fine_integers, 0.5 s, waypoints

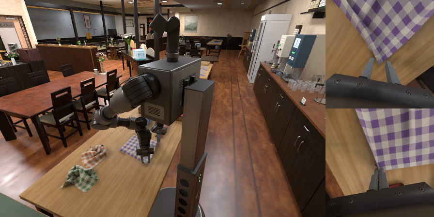R 220 -122 28, -1 8 -100, 98 19 0, 2. L 168 115 33, 0 0 -100, -77 -64 0, 33. Base. Camera -363 745 841, 48 -76 -45, -84 -54 0
22042,-12151,2801,-19593,-23722,-863,158,16834,11454,3314,28438,-13243,-25,3305,0,0,0

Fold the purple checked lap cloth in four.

22035,-12145,2714,-19546,-23691,-956,0,21283,11907,6314,26952,-16128,-52,3305,-2,0,-6
